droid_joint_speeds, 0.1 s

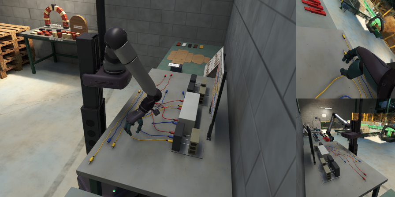R joints 73 60 37 114 101 -70 -7, 243 -304 95, 0 0 -100, -88 -47 0, 25, tips 15 27 124, 24 67 125, 6 67 125, -10 40 66, -22 39 60. Torso joints 865. Base. Camera 400 -1215 855, -9 86 -51, 99 13 5

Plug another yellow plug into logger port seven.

[0.52, -0.01, -0.20, 0.01, 0.28, 0.23, 0.30, 0.74, 0.000, 0.000, 0.000, 0.000, 0.000, 0.000, 0.000, 0.000, 0.000, 0.000, 0.000, 0.000, 0.000, 0.000, 0.000, 0.000, 0.000, 0.000, 0.00]
